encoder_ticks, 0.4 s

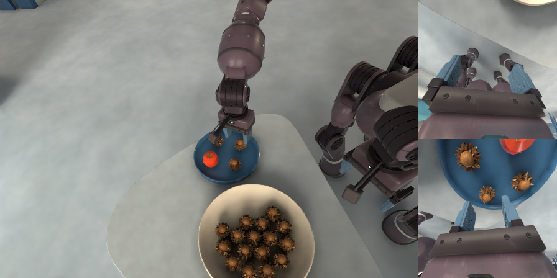R joints 48 52 -43 97 43 -72 15, 571 -261 484, -1 0 -100, 54 -84 -1, 53. L joints 23 -4 -19 121 -12 -108 20, 453 78 584, 0 0 -100, 0 -100 0, 94. Torso joints 76. Camera 804 179 1113, -18 -59 -78, -88 46 -15
2594,2636,1555,3153,2539,1225,2221,53,2309,2005,1836,3423,1914,820,2272,94,76

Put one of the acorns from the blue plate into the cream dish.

2588,2625,1549,3133,2528,1243,2218,53,2309,2005,1835,3423,1914,820,2272,94,76
